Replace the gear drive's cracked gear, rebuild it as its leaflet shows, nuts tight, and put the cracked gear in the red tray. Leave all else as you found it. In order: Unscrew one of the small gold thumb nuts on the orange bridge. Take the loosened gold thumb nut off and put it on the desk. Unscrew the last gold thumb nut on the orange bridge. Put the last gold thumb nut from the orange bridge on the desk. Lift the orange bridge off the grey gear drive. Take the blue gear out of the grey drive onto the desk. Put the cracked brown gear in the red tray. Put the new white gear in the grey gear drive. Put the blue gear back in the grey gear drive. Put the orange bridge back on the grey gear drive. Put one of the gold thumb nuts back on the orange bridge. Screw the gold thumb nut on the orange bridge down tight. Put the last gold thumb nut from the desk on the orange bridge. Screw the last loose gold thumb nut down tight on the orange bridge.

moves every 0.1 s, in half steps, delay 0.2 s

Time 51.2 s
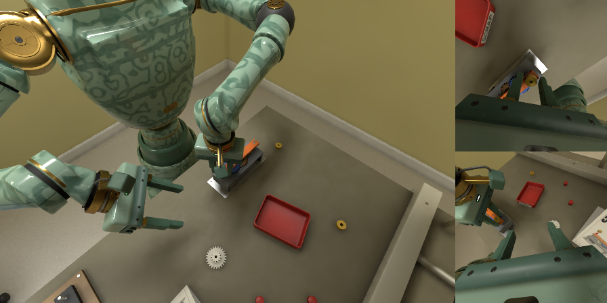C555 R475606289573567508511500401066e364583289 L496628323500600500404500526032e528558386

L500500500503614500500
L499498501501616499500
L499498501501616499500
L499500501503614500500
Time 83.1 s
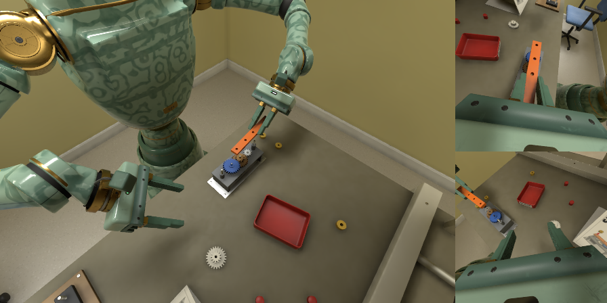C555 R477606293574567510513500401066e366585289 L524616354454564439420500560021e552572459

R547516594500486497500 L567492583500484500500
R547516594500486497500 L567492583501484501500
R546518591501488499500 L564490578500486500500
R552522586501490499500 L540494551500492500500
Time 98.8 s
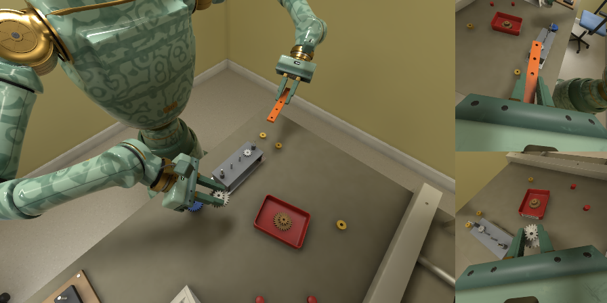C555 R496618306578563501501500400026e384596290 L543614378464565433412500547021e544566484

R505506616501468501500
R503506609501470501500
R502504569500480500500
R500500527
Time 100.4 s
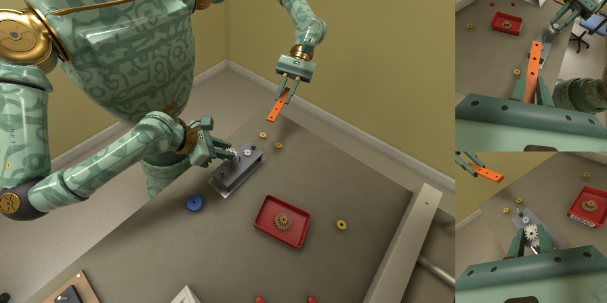C555 R506622336575563521527500404026e402605295 L544614378464565433412500547021e544566484

R506520503
hold
R500504500
hold
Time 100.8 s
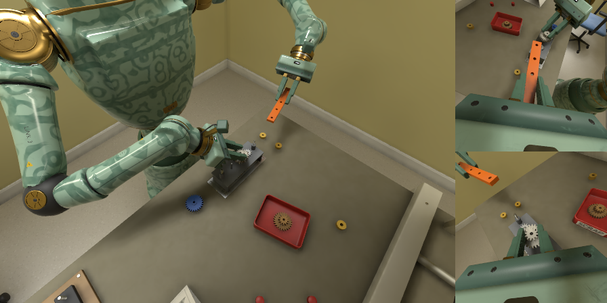C555 R510627337575562521527500404026e404607297 L543614378464565433412500547021e544566484

hold
R500510500e499498499
R499522501
R499528501
R500526500
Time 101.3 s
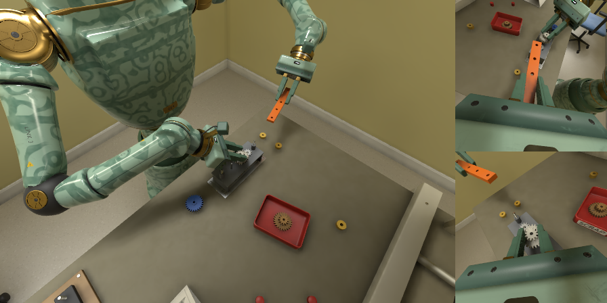C555 R511629337575562521527500404026e404607297 L543614378464565433412500547021e544566484

R500516500
hold
hold
R499506501499500501518
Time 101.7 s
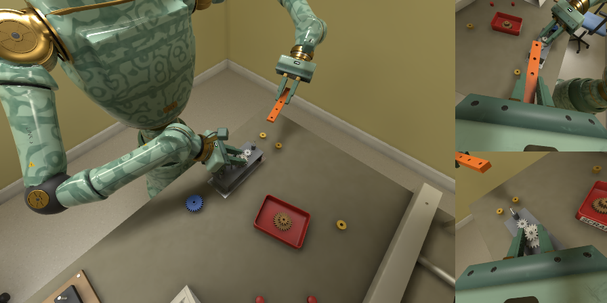C555 R511633337576562521527500404026e403609298 L543614378464565433412500547021e544566484

hold
hold
R500504500
R499494499
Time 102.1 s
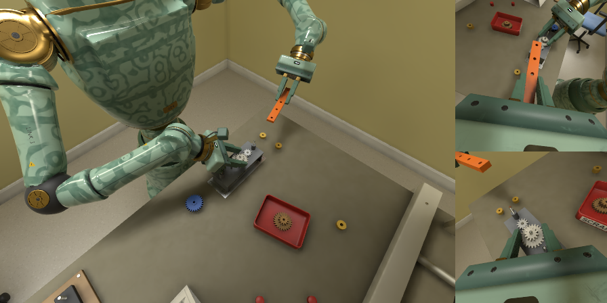C555 R511633337575562521527500404044e403609298 L543614378464565433412500547021e544566484

R494456492501502501500
R482416481500504500500
R451430455500510500500
R425468431500518503500
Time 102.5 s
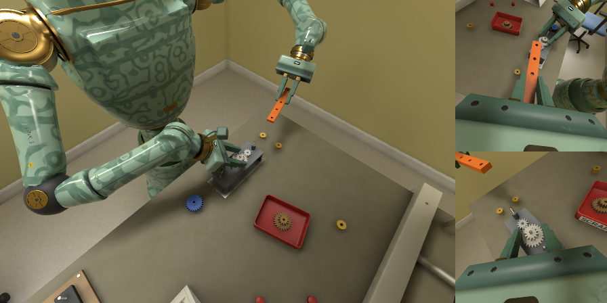C555 R510627336575562521526500403044e403605295 L544614378464564433412500547021e544566484

R409494416500522503500
R407502415501522501504
R409510416501520501500
R413524420500520503522
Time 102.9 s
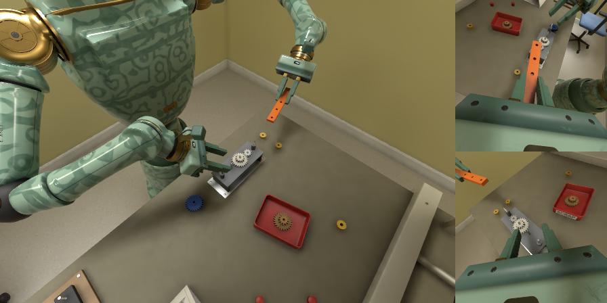C555 R494620321577563511513500401044e382598291 L543614378464564433412500547021e544566484

R437560442499514501500e421472512
R462588468499508501500
R482566487
R494524497
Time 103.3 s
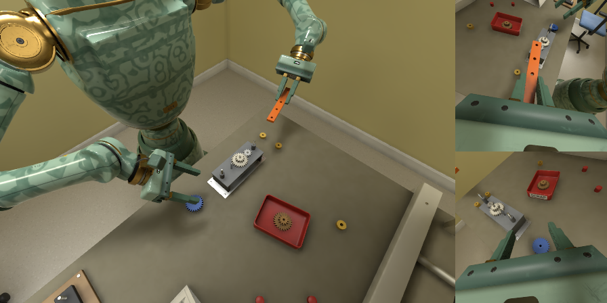C555 R478629307577564502502500400068e365593293 L543614378464565433412500547021e544566484

R499502501
hold
hold
hold
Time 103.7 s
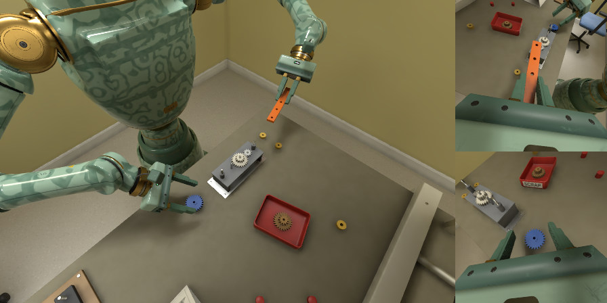C555 R477635306577564501501500400068e364594294 L543614378464565433412500547021e544566484

R500524500
R499548499
R499552499
R500538500
R499520501
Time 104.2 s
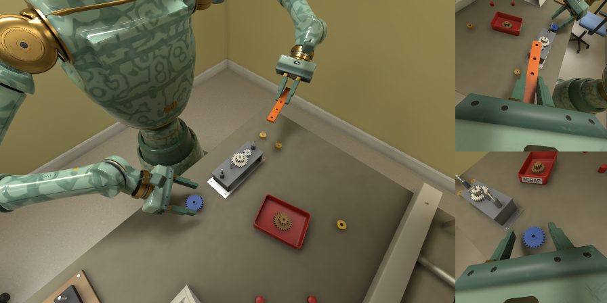C555 R477641306576564501501500400068e364597296 L543614378464565433412500547021e544566484

hold
hold
hold
R500498500500500500475
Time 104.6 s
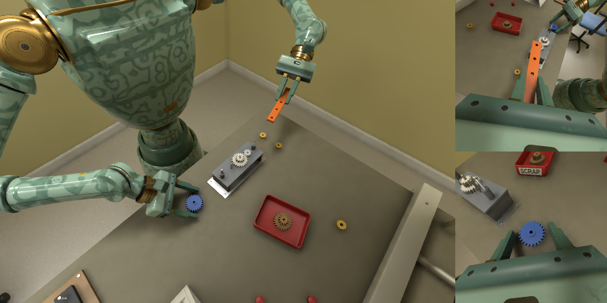C555 R477645306577564501501500400068e364598297 L543614378464565433412500547021e544566484

hold
hold
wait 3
R500454500500502500490
R500410500
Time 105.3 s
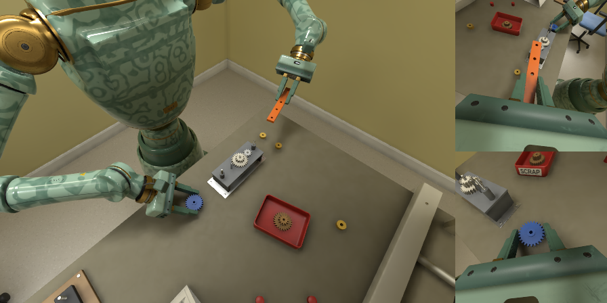C555 R477645306576564501501500400050e364598297 L543614378464565433412500547021e544566484

R505390507500498500500e506452470
R512398519500492500500
R533424544500482500500
R551456571500472500500
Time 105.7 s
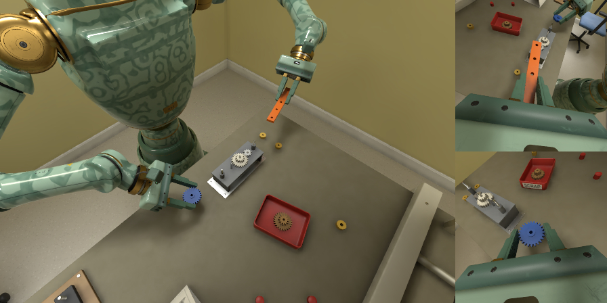C555 R478627307577564501501500400050e366590292 L543614378464564433412500547021e544566484

R562488586500468500500
R559506587501468499500
R536508555501480499500
R511502521500492500500
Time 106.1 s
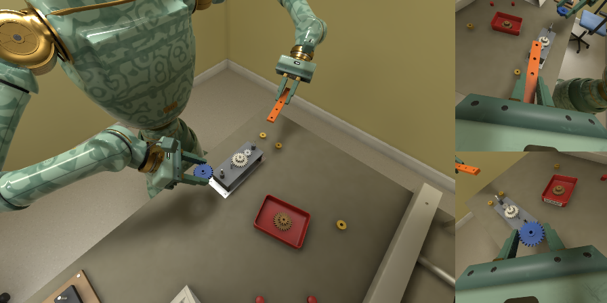C555 R489620322575565516521500402050e382597290 L544614378464565433412500547021e544566484

hold
hold
R500500500
hold
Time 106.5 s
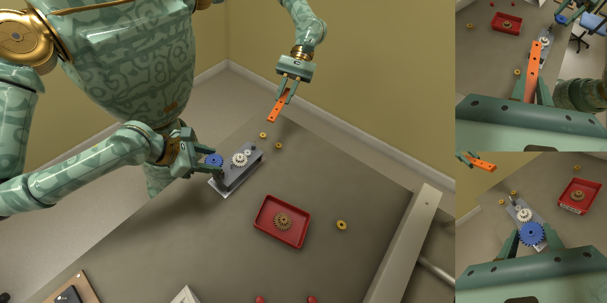C555 R492621327574565521527500404050e384598290 L543614378464565433412500547021e544566484

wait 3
R532506510500490500500
R562512519500482497500
R563520520500482497500
R542526514500486500500
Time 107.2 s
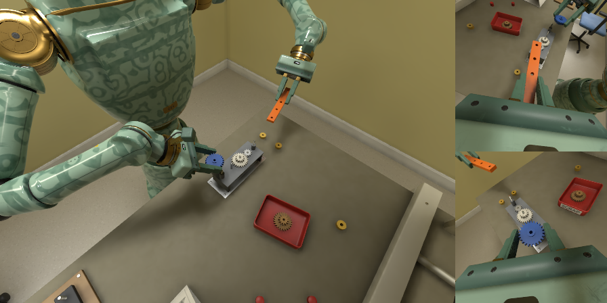C555 R496622328573564524531501405050e391599291 L543614378464565433412500547021e544566484

R519524509
R504518504
R500512500
hold
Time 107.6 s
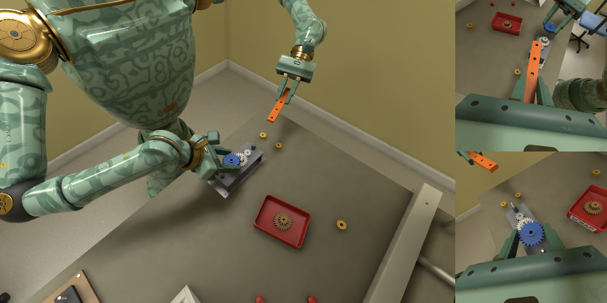C555 R504627331570564531539501408050e397602292 L543614378464565433412500547021e544566484

hold
hold
R497510500
R497522500
